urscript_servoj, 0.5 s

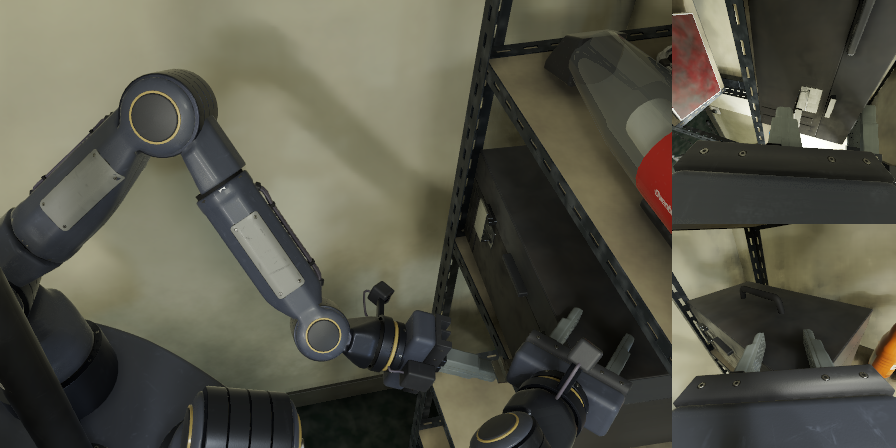R joints -35 -53 -63 126 -23 6 -43, 361 -486 190, 98 -8 -20, -8 -100 0, 50. L joints -48 65 23 98 20 -40 48, 325 -385 73, 45 -84 -29, 16 -25 96, 0. Torso joints 464. Camera -202 -486 866, 58 37 -72, 54 -84 1
servoj([-0.6168, -0.9197, -1.0976, 2.2030, -0.3936, 0.1080, -0.7583]) # right
rq_move(139) # right
servoj([-0.8400, 1.1354, 0.4067, 1.7029, 0.3451, -0.7002, 0.8410]) # left
rq_move(255) # left
set_torso([0.464])

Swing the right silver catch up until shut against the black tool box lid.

servoj([-0.6129, -0.8972, -1.1114, 2.2032, -0.3931, 0.1232, -0.7548]) # right
servoj([-0.8883, 1.0478, 0.3756, 1.6056, 0.4893, -0.5460, 0.7527]) # left
set_torso([0.463])
